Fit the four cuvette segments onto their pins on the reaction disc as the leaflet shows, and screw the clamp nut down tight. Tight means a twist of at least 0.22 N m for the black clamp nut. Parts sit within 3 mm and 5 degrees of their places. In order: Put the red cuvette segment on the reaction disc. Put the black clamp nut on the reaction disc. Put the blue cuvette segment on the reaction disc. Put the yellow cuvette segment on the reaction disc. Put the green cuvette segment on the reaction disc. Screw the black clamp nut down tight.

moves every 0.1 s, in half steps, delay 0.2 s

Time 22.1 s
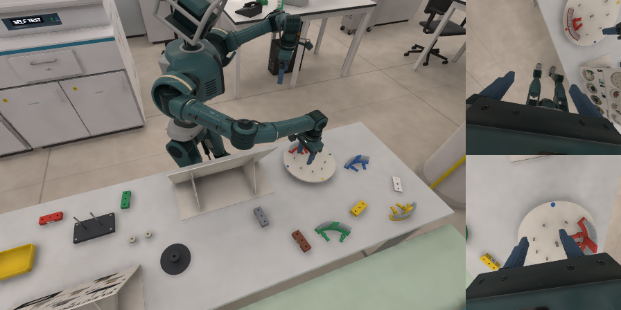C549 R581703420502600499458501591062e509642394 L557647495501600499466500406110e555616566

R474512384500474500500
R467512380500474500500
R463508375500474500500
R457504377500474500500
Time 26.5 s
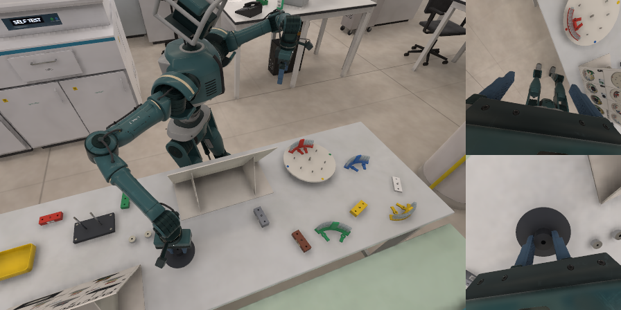C549 R456714327500600501400500496034e403635374 L557647495501600500466500406110e555616566

R606434523500474500500
R608442527500470500500
R607450531500466500500
R606452534500466500500
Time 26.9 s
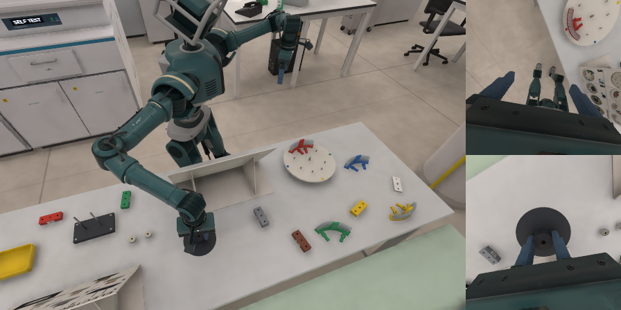C549 R476698332500600501402500482034e412636369 L557647495501600500466500406110e555616566

R609452535499466498500
R607454537499466498500
R606456540500466500500e594498485
R602450546500466500500e593490492 Le499496503
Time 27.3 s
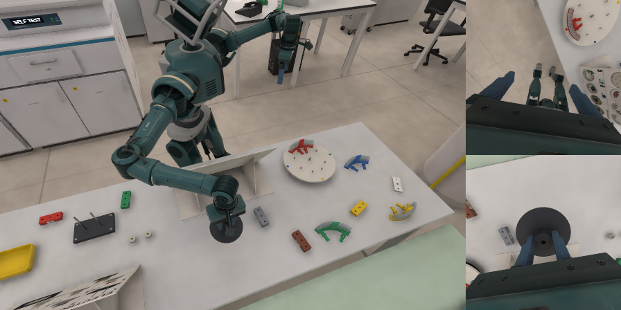C549 R499688339500600501409500458034e428638363 L557647495501600500466500406110e555616566

R597446556500466500500
R591446562500466500500
R590448565500466500500
R586450573502466499500
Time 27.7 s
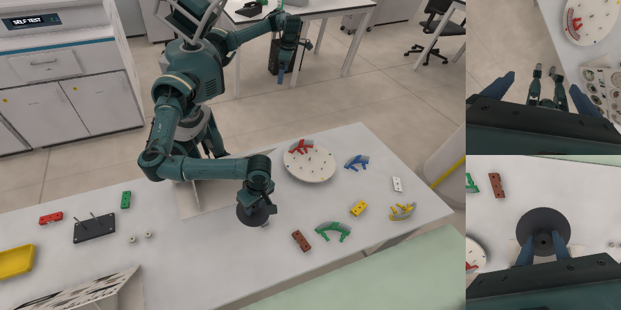C549 R520677349500600501422500437034e448637361 L557647495501600500466500406110e555615566

R578448580502466499500
R572448586499466498500e575472524
R568448592499466498500e570456530
R559452598500466500500e561446533
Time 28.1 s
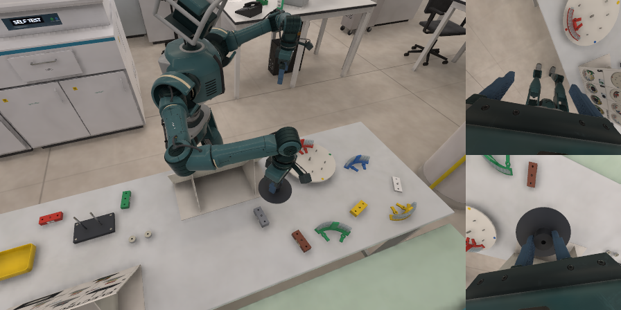C549 R538667365499600502441501419034e467634364 L557647495501600500466500406110e555615566

R550456601500466500500e555450535
R541456606502466499500e554454538
R536456610502466499500e554458542
R538456614500468500500e557462550
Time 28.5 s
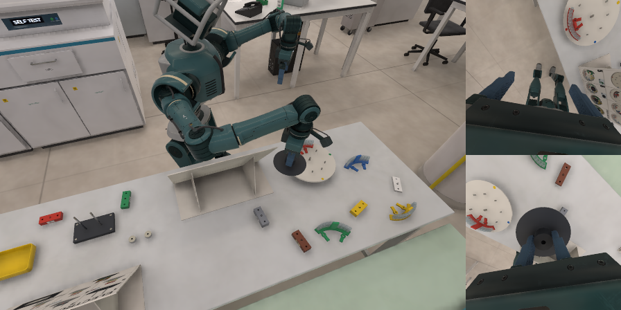C549 R551656385499600501463501407034e481624371 L557647495501600500466500406110e555615566

R538458616500468500500e559464557
R537458612500470500500e553456564
R535460607502476499500e548456568
R536468608501482497500
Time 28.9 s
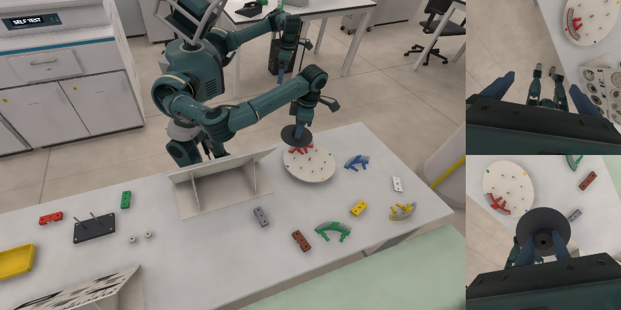C549 R558647409499600501486501401034e493615381 L557647495501600500466500406110e555615566

R537482608499486498500
R530506587500492500500
R518526561
R508524529
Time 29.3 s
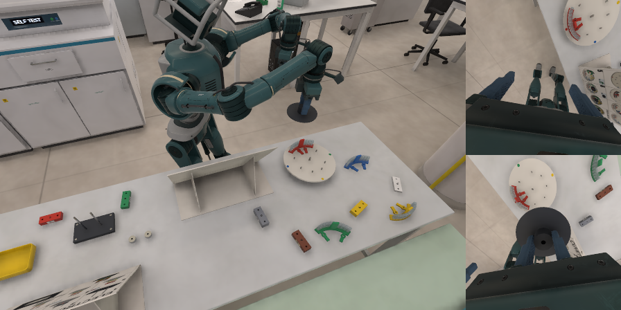C549 R566641432499600501501501400034e504608397 L557647495501600500466500406110e555615566

R503510508
hold
hold
hold
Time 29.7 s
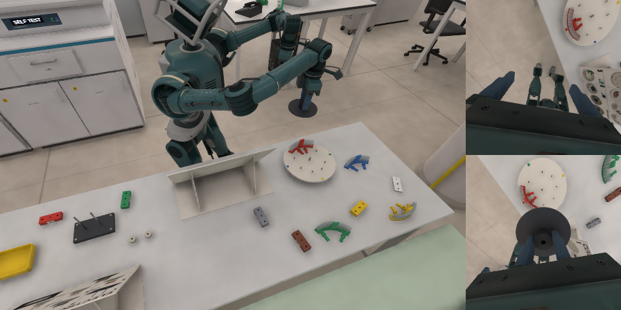C549 R569644440499600501502501400034e508610402 L557647495501600500466500406110e555615566

B501502495
B503507486
B506512476
B509517467
R501500502 B511521458
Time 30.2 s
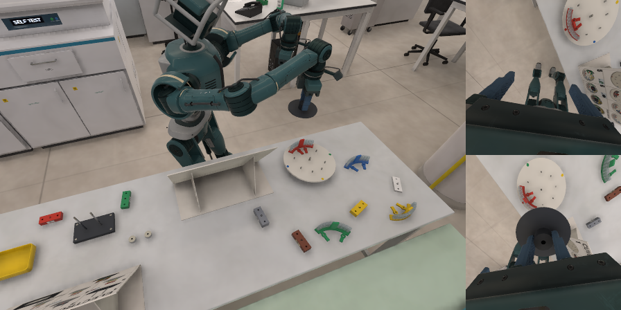C549 R568644439499600501501501400034e507610401 L558647494501600500465500406110e557616565

B513525449
B516528441
B518531435
B519533430
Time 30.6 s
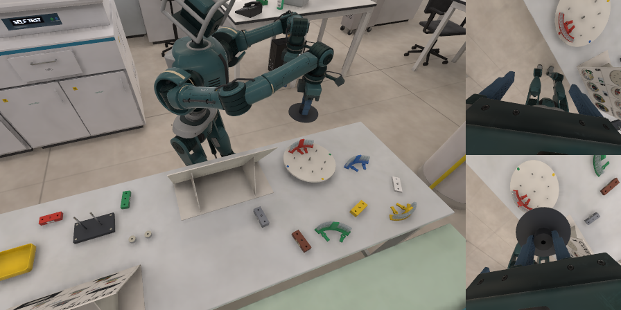C549 R568645433499600501491501400034e502610402 L563647489501600499456500410110e572615559

B520535427
B521536424
B521536423
B521536423
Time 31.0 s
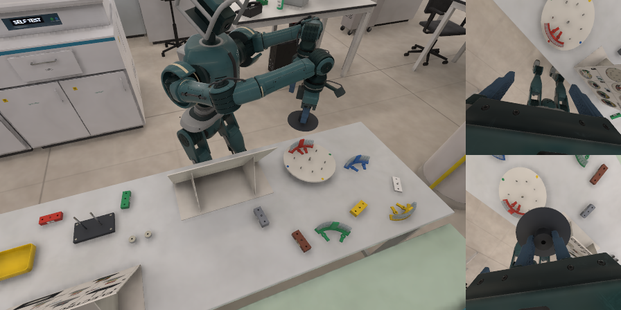C549 R565644420500600502469501405034e494610404 L573647475501600499437500422110e594615543

B521536424
B520535427
B519533431
B517531436
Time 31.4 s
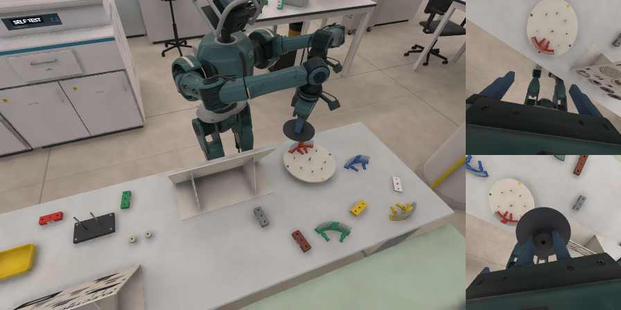C549 R558644408500600502448501414034e486610408 L579647460500600499421500439110e615615521

B515528442
B513524449
B511520458
B508516467
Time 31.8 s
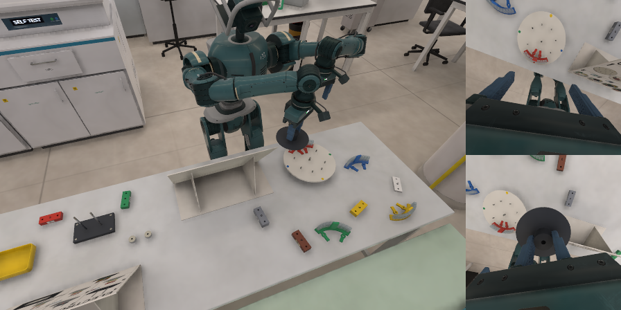C549 R551645399500600502433501426034e481610413 L581647446500600499411500455110e629615499

B506511477
B503506486
B501503494
B499504493
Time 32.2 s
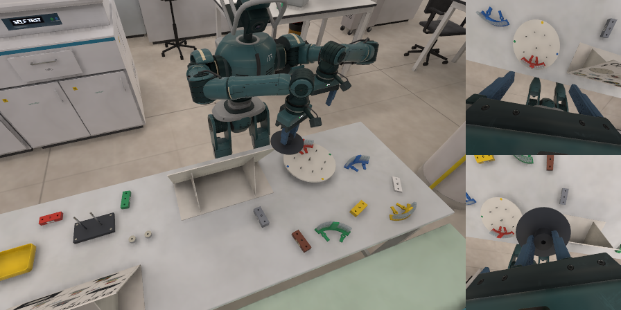C549 R547645394500600502425501433034e478610415 L581647438500600499407500464110e634616486

B497508484
B494513473
B493518463
B491523455
